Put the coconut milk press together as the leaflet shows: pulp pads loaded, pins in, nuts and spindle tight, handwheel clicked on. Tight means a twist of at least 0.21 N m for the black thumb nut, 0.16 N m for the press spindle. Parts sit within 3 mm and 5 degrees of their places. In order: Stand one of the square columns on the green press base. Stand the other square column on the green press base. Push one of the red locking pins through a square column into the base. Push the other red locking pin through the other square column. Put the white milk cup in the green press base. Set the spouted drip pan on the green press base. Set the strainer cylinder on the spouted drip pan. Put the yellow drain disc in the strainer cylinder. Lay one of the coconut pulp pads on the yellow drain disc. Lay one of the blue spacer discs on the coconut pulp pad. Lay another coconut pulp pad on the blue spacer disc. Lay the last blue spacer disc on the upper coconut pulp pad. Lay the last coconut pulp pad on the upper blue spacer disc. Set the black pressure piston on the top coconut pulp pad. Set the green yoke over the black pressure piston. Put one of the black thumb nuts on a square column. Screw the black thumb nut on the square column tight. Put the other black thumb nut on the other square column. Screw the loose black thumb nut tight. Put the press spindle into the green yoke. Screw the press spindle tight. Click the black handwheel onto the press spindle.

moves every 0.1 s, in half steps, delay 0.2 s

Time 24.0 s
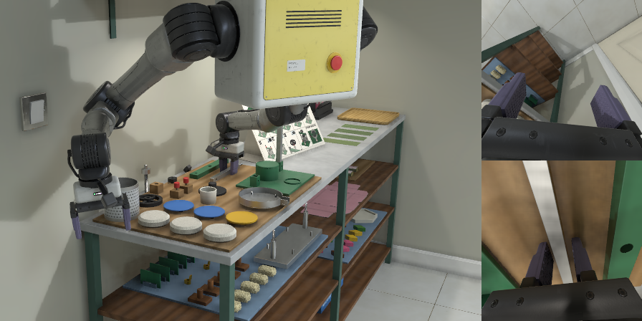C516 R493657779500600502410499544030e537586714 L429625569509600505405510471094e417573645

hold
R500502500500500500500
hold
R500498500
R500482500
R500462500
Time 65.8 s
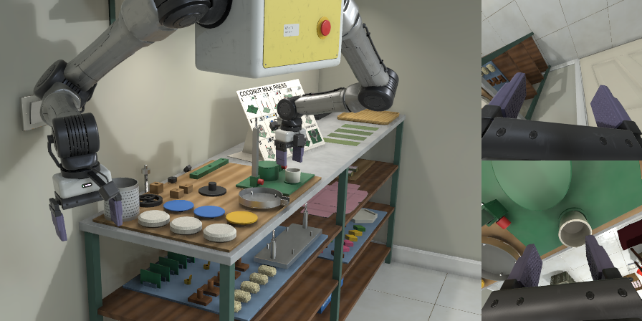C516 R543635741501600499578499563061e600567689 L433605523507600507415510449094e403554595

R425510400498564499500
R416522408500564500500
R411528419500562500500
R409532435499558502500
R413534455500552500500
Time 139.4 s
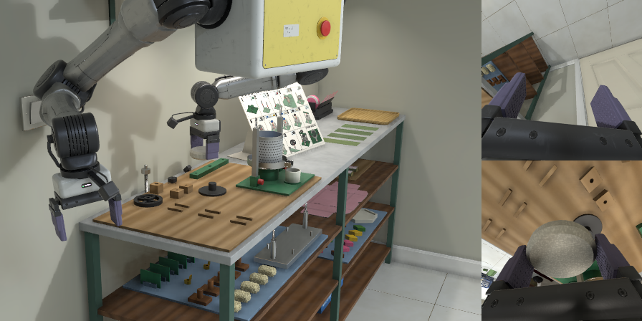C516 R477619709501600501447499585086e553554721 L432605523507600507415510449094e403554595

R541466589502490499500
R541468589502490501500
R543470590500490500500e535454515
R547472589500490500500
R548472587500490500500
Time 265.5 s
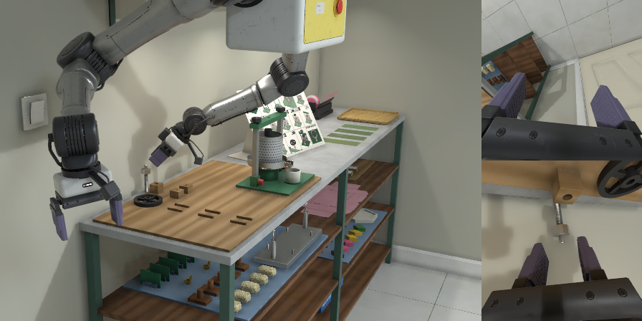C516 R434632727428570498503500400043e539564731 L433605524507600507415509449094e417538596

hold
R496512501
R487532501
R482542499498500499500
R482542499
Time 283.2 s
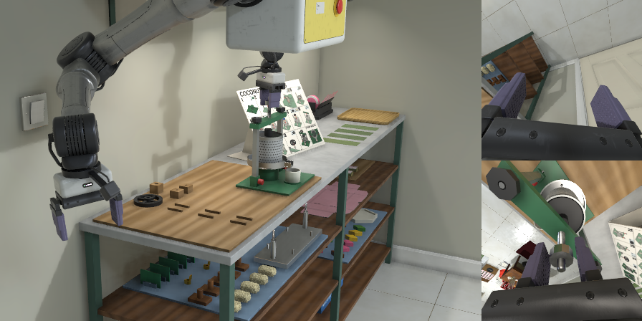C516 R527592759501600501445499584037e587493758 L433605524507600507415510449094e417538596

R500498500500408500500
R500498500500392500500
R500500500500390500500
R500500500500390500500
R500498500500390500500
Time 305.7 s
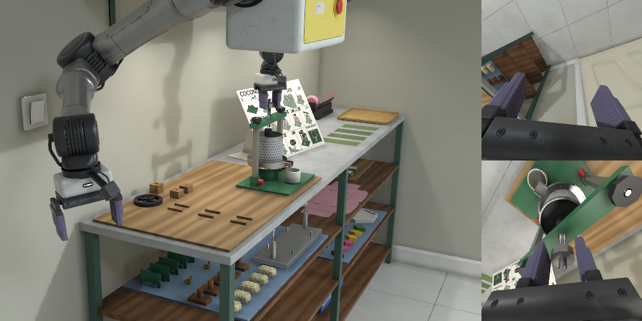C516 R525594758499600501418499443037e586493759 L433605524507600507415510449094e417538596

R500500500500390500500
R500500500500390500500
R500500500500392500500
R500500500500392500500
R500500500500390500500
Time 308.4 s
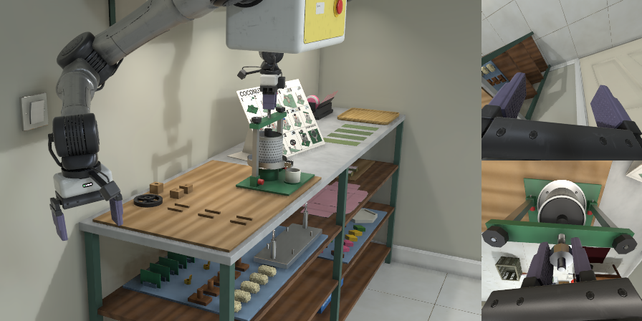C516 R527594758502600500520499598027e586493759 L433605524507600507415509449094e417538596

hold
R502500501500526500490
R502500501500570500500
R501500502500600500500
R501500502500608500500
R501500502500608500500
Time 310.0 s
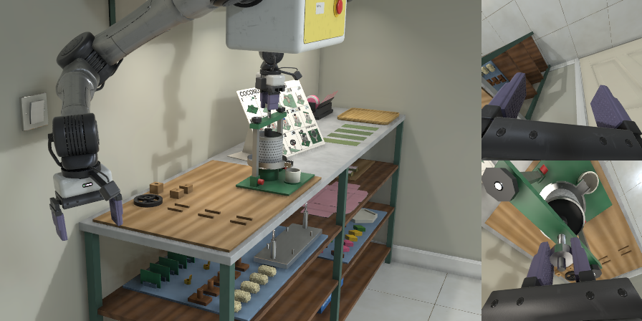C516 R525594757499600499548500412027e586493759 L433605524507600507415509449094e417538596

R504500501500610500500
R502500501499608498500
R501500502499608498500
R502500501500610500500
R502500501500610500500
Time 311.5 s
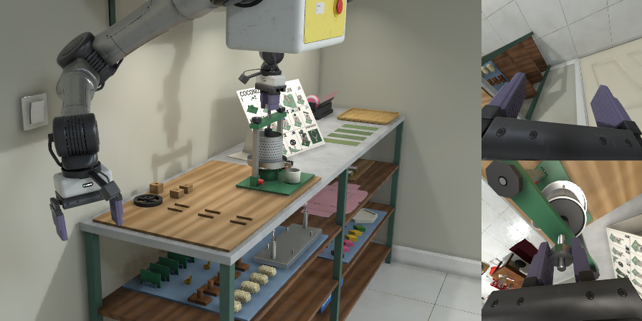C516 R527594759500600501441499581027e586494759 L433605524507600507415510449094e417538596

hold
hold
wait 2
R500500500500452500500
R500500500500406500500
R500500500501392498500
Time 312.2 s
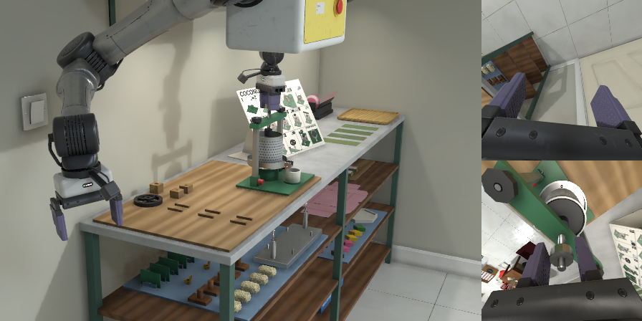C516 R527594759500600501445499584037e586494759 L433605524507600507415510449094e417538596

R500498500500392500500
R500500500500392500500
R499500502500390500500
R500500500500390500500
R500500500500392500500
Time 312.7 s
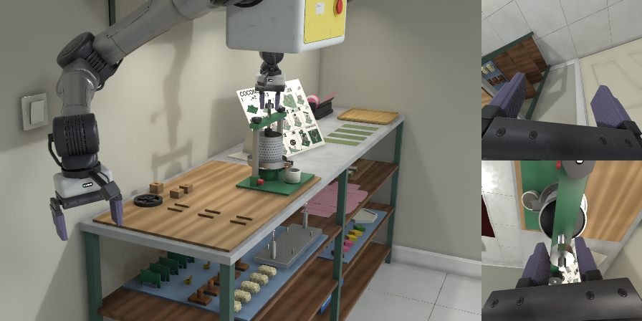C516 R526594759499600501400499502037e586494759 L433605524507600507415510449094e417538596

R500500500500390500500
R500500500500390500500
R500500500500390500500
R500500500500392500500
R500500500500392500500
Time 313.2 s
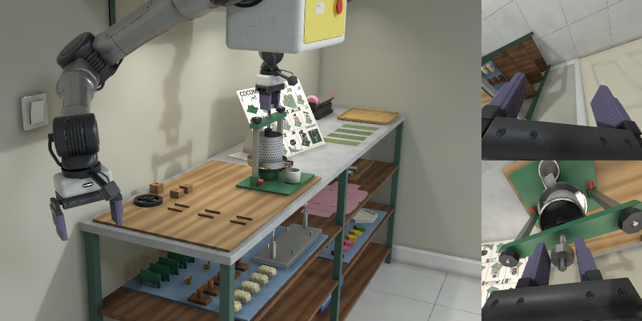C516 R525594758499600500449499414037e586494759 L433605524507600507415510449094e417538596

R500500500500390500500
R500500500500390500500
R500500500500390500500
R500500500500392500500
R500500500500392500500
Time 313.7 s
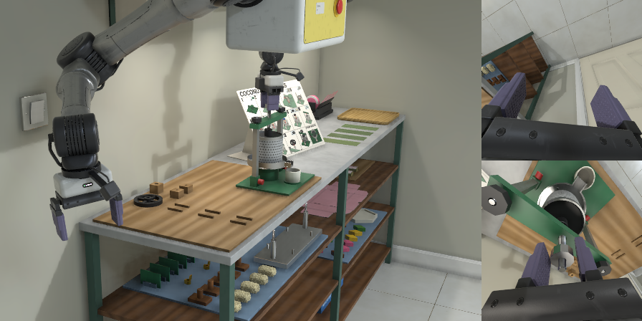C516 R526594757499600499549500413037e586494759 L433605524507600507415510449094e417538596

R500500500500390500500
R500500500500390500500
R500500500500390500500
R500500500500390500500
R500500500500392500500
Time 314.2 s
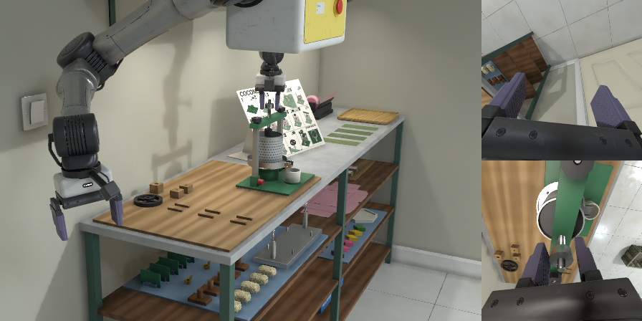C516 R527594757500600499600500499037e586493759 L433605524507600507415510449094e417538596

R500500500500392500500
R500500500501390498500
R500500500501396498500
R500500500500432500500
R500500500500470500500
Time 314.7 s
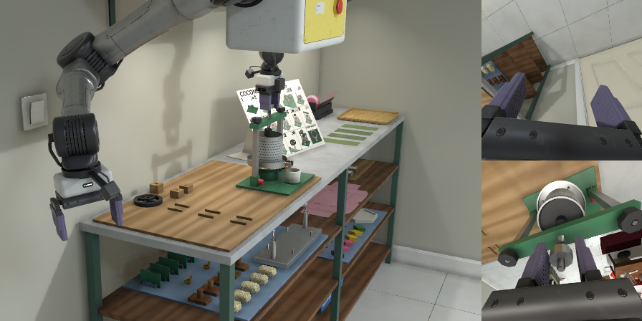C516 R527594758502600500551499586037e586493759 L433605524507600507415510449094e417538596

R500500500500490500500
hold
hold
R500500500500500500482
hold
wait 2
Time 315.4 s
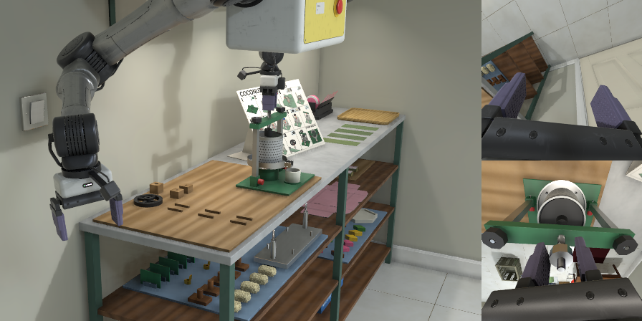C516 R527594758502600500520499598037e586494759 L433605524507600507415510449094e417538596

hold
hold
R499500502500508500500
R501500502500546500500
R501500502500584500500
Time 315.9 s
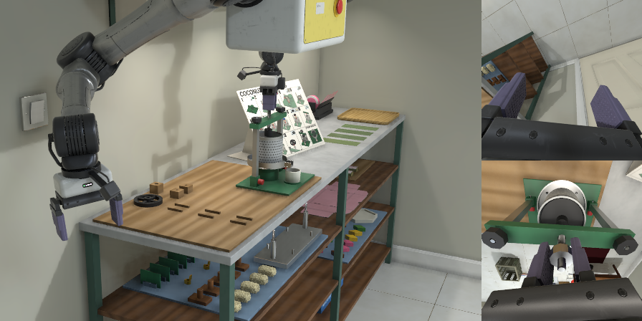C516 R527594758502600500520499598027e586494759 L433605524507600507415509449094e417538596

R501500502500602500500
R501500502500606500500
R501500502500606500500
R501500502500606500500
R501500502500606500500
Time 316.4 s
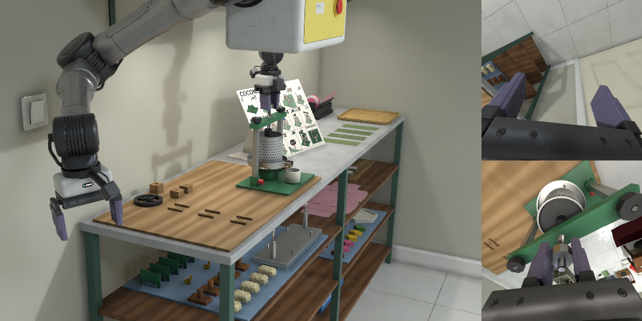C516 R527595757501600499581500559027e586494759 L433605524507600507415509449094e417538596

R502500501500606500500
R502500501500608500500
R501500502500608500500
R501500502500606500500
R501500502501606498500
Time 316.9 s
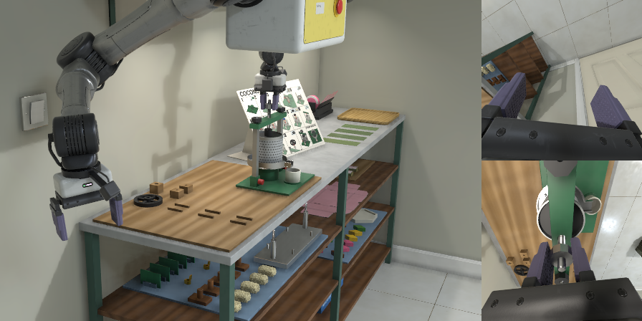C516 R526595756500600498593500462027e586494759 L433605524507600507415509449094e417538596

R501500502501604498500
R502500501500604500500
R502498501500606500500
R501498502500606500500
R501498502501606498500
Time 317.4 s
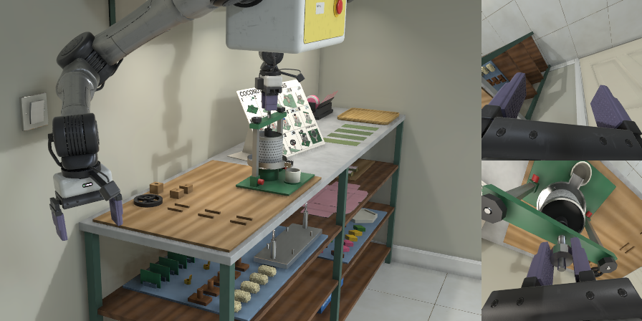C516 R525595757498600499518499402027e586494759 L433605524507600507415509449094e417538596

R501498502501606498500
R502498501500606500500
R502498501500606500500
R502498501498606499500
R502498501498602499500
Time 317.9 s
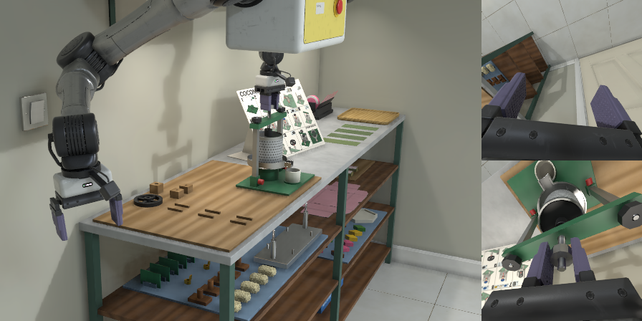C516 R525595758498600501426499433027e586494759 L433605524507600507415509449094e417538596

R502500501500588500500
R500500500500576500500
R499500502500570500500
R499500502500568500500
R499500502500570500500
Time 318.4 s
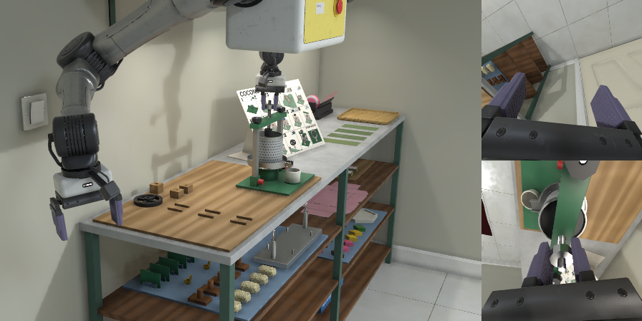C516 R526595759499600502401499516027e586494759 L433605524507600507415509449094e417538596

R502500501500566500500
R502500501500542500500
R500500500
hold
hold
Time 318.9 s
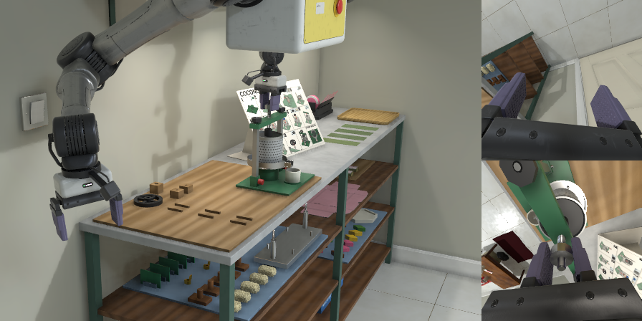C516 R527595759500600502424499565029e586494759 L433605524507600507415510449094e417538596

R500500500500504500514
R500500500500504500511
hold
hold
hold
hold
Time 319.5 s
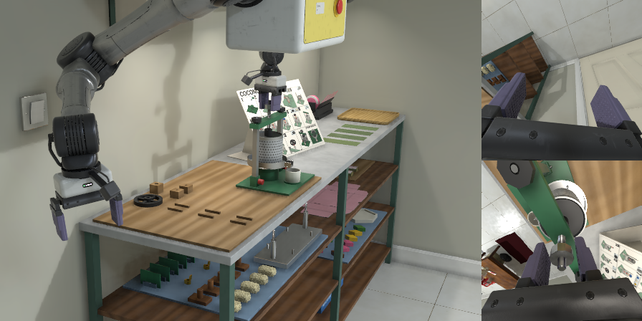C516 R527595759500600502425499566042e586494759 L433605524507600507415510449094e417538596

R500486500
R500460500
R487448493500500500540
R468456481500498500540
R445480465498498499540
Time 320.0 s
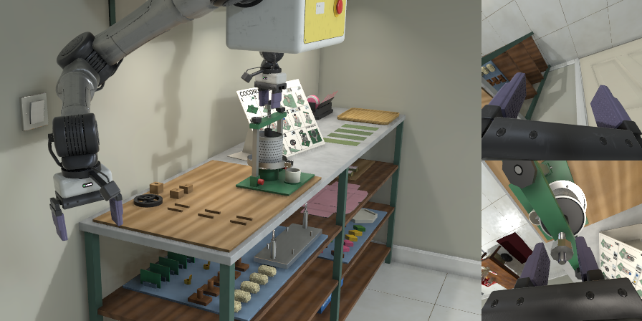C516 R527591759500600502426499567040e586490759 L433605524507600507415509449094e417538596

R425506454498500499540
R416524447500500500540
R415534445500500500534e458630493
R419540446
R418542448
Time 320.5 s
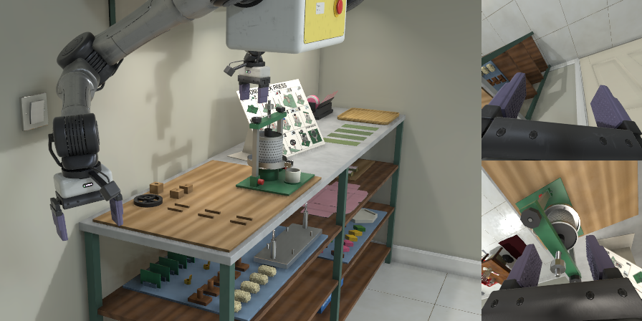C516 R511588749500600501425500566069e583506759 L433605524507600507415509449094e417539596

R420544448
R422548449
R422550451
R422550451
R422550451
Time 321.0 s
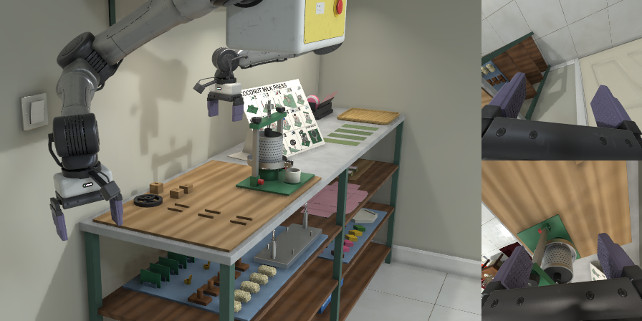C516 R488600735501600501425500566094e565537753 L433605524507600507415509449094e417539596

R424554451
R425556454
R427556454e425542456
R427556456
R426558458
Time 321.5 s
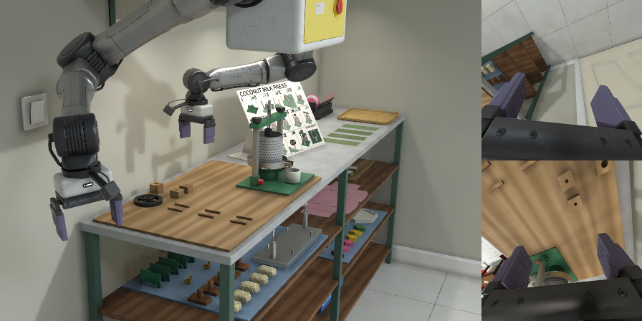C516 R467614721501600501425500566094e544556741 L433605524507600507415509449094e417539596

R429562457
R433564456
R434566458
R436570461
R443564465
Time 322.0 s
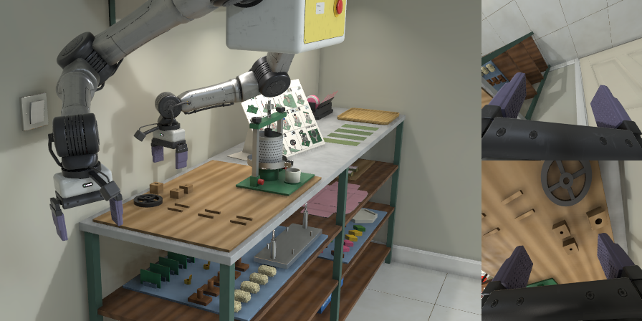C516 R447631709501600501425500566094e523565726 L433605524507600507415509449094e417539596

R458554473
R473538485502500501500
hold
hold
hold
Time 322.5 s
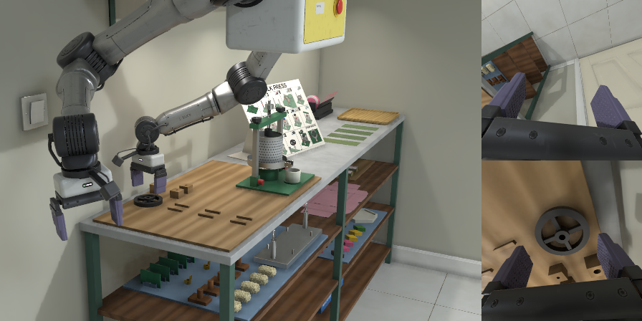C516 R433647701501600501425500566094e506567709 L433605524507600507415509449094e417539596

hold
R500518500
R500536500
R501538498
R498532499
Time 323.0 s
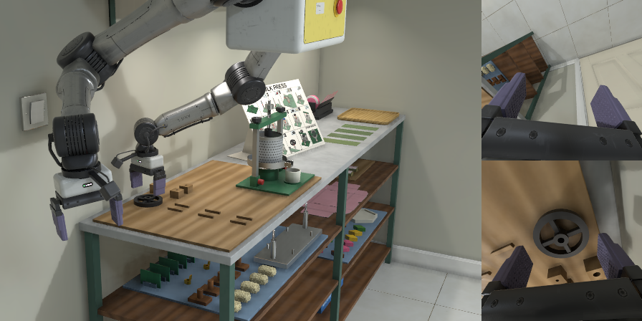C516 R433649701501600502425499566094e505567708 L433605524507600507415510449094e417539596

R499526502
R500518500
R500508500
hold
R500502500
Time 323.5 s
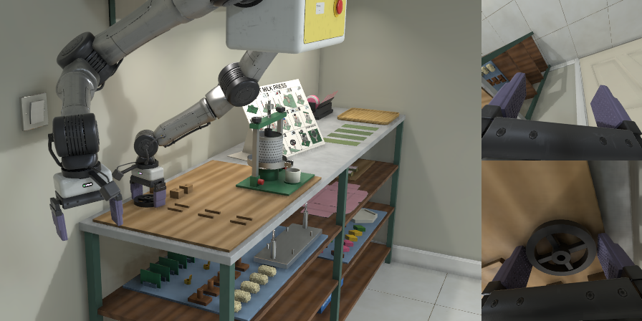C516 R433657701501600502425500566093e501567702 L433605524507600507415509449094e417539596

R500502500500500500483
hold
hold
hold
hold
hold
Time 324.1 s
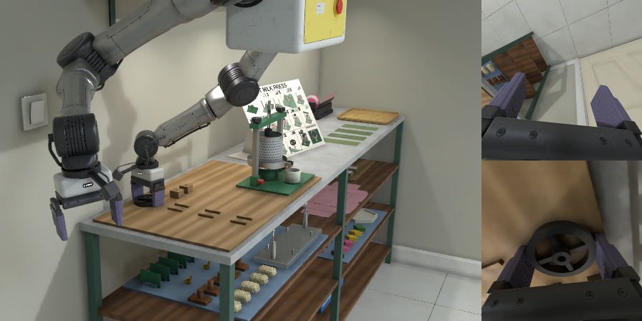C516 R433657701500600501425499566084e501567702 L433605524507600507415510449094e417539596

R500498500
R500482500500500500490
R500462500
R499454502
R500458500
R501476498
hold
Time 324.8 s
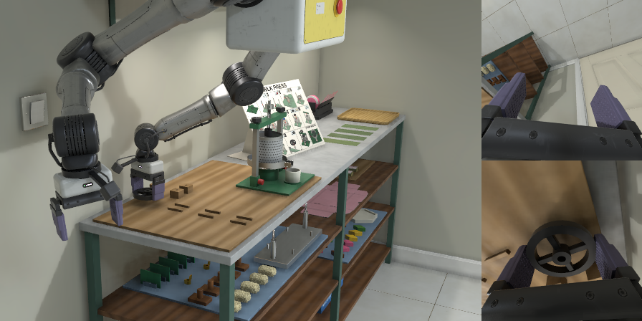C516 R433650701500600502425499566084e504567707 L433605524507600507415510449094e417539596

R500500500
hold
hold
hold
R521480514
R542458527
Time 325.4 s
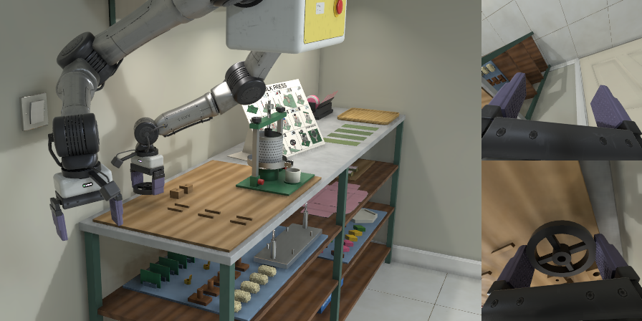C516 R433647701501600501425499566084e506567709 L433605524507600507415509449094e417538596

R562444539
R566436542
R570432543
R569430545
R569432545
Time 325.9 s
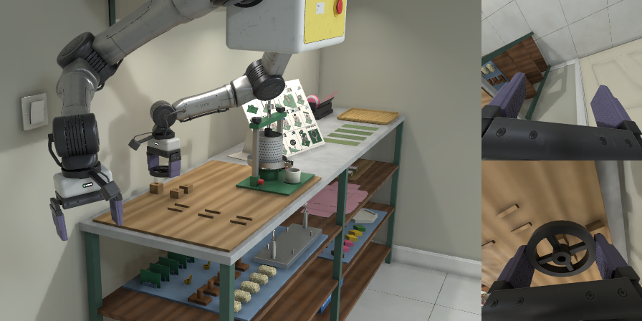C516 R446634709500600502425499566084e521566723 L433605524507600507415510449094e417539596

R570432543
R573432544e572456558
R573434546e570448557
R573434546
R573434546
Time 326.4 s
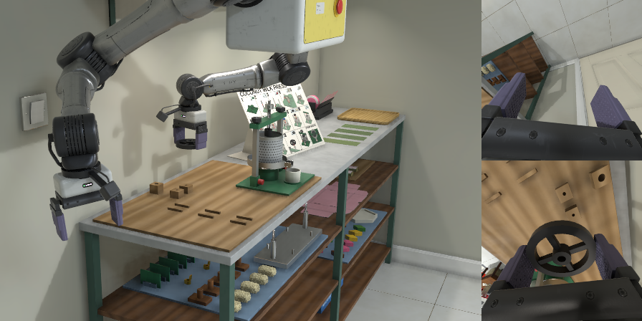C516 R466615721500600502425499566084e541557739 L433605524507600507415510449094e417538596

R575438546
R575440546
R575440546
R575442546501500498500
R576444549
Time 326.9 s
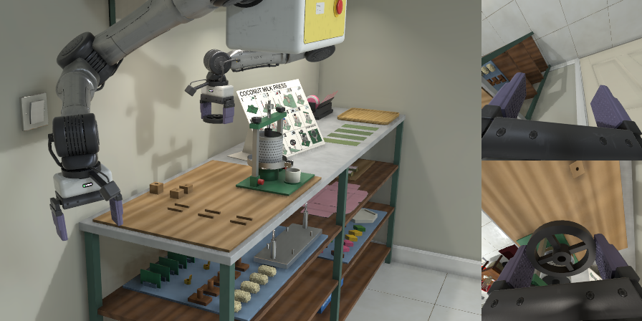C516 R486598734500600502425499566084e562540752 L433605524507600507415510449094e417539596

R578448549
R582454550
R586460551
R587474554
R585490553
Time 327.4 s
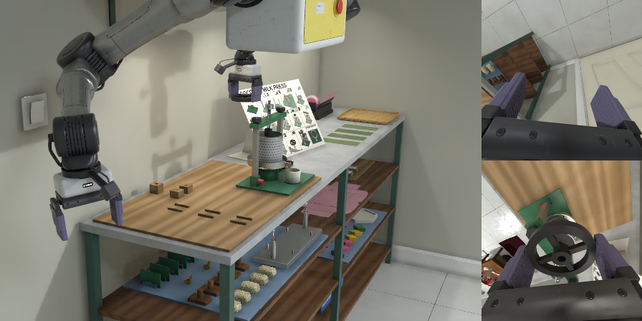C516 R508583747501600502425499566084e580511759 L433605524507600507415510449094e417539596

R571508543
R552520532
R527518517
hold
hold
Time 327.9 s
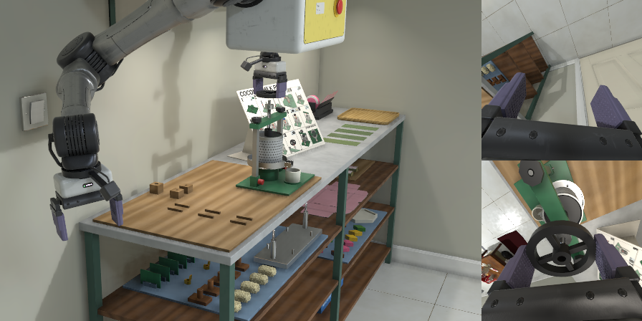C516 R527584758501600502425500566084e586484758 L433605524507600507415510449094e417539596

hold
R498510499
R496520501
R496522501499500502500
R498518499
R502512501
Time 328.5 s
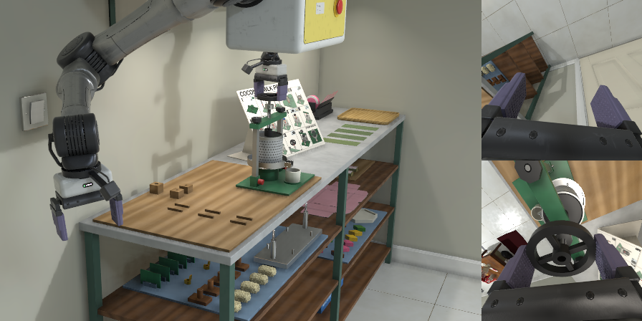C516 R527587759501600502425500566084e586486758 L433605524507600507415509449094e417539596

hold
hold
hold
R500506500
R500514500
R500516500
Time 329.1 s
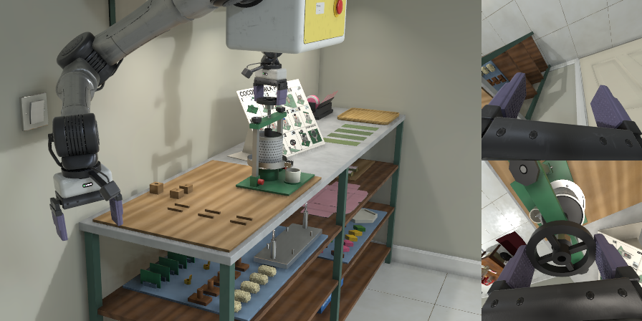C516 R527589759500600502425499566084e586488759 L433605524507600507415509449094e417539596

R502514501
R502514501
hold
hold
R502506501
R502500501
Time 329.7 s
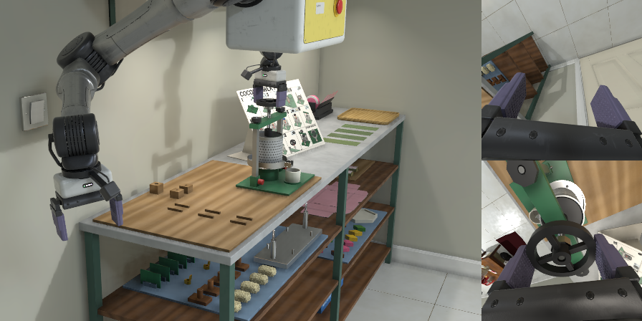C516 R526591759500600502425499566084e586490759 L433605524507600507415510449094e417539596

R502498501
hold
hold
R502498501500500500514
hold
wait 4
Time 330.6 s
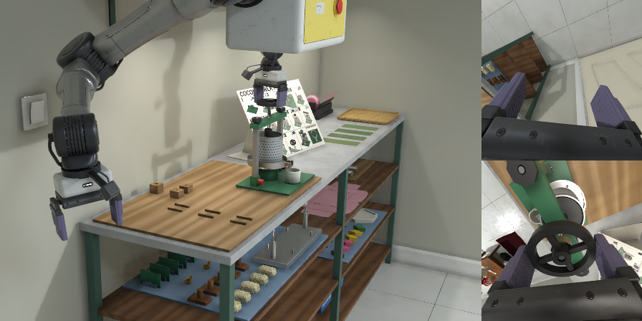C516 R527591759500600502425499566084e586490759 L433605524507600507415509449094e417538596

hold
hold
R498500499
hold
R500486500
R500462500
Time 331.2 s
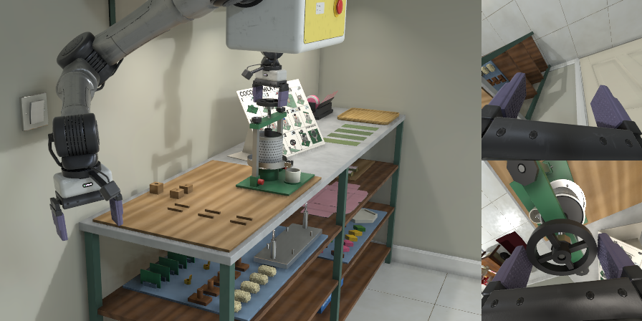C516 R527590759500600502425499566094e586489759 L433605524507600507415509449094e417538596

R499442502
R499430502
R500430500
R500438500e508450486
R500458500
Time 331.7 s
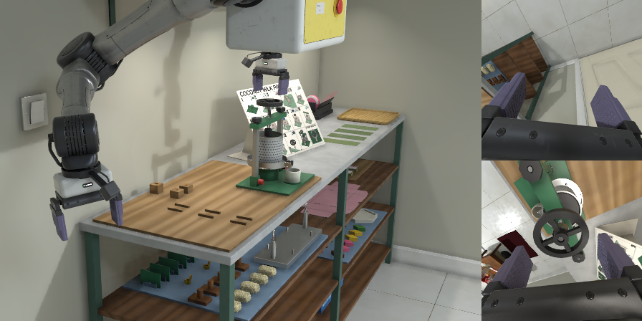C516 R527579759500600502425499566094e586478757 L433605524507600507415510449094e417539596

R500482500
hold
hold
hold
hold
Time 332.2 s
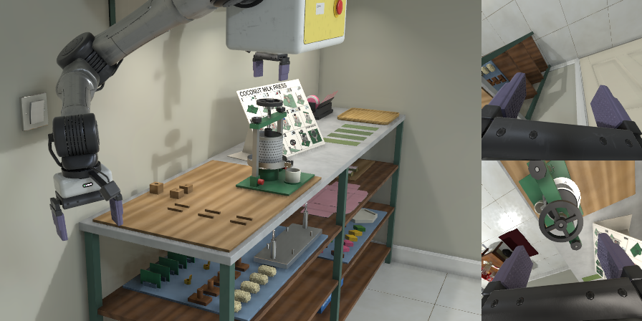C516 R527569759500600502425499566094e588470755 L433605524507600507415510449094e417539596

hold
hold
hold
hold
hold
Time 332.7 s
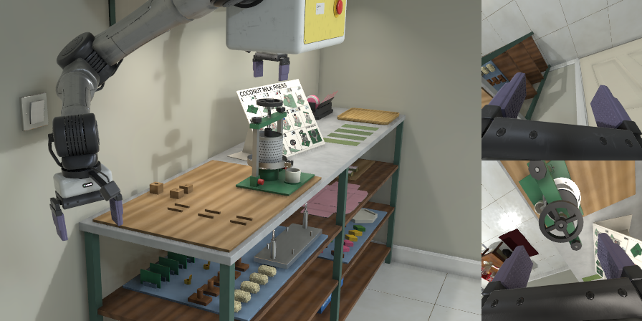C516 R527569759500600502425499566094e588470755 L433605524507600507415510449094e417539596

hold
hold
hold
hold
hold
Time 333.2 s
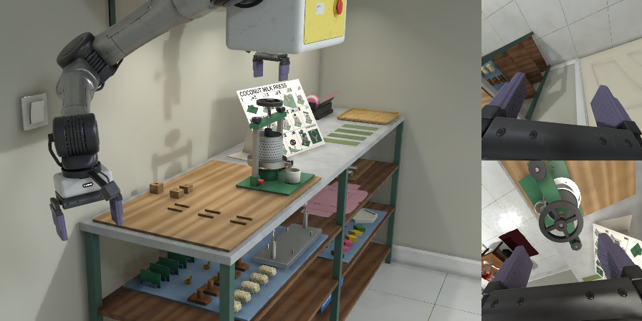C516 R527569759500600502425499566094e588470755 L433605524507600507415510449094e417539596

done
